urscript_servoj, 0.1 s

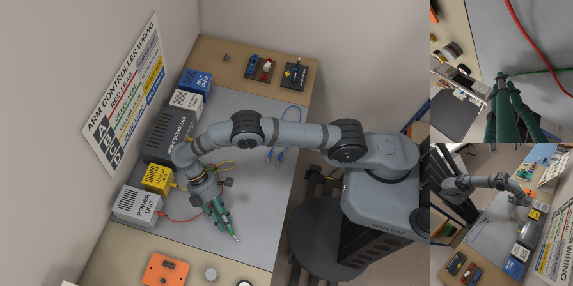R joints -14 -3 72 66 -120 -91 148, 485 282 832, -59 38 -72, 60 -39 -70, 26. Torso joints 764. Camera 413 615 1963, 16 -48 -86, -95 -30 -1
servoj([-0.2359, -0.0581, 1.2578, 1.1606, -2.0966, -1.5844, 2.5883])
rq_move(203)
set_torso([0.764])

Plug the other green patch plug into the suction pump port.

servoj([-0.2382, -0.0620, 1.2763, 1.1695, -2.0985, -1.5540, 2.5624])
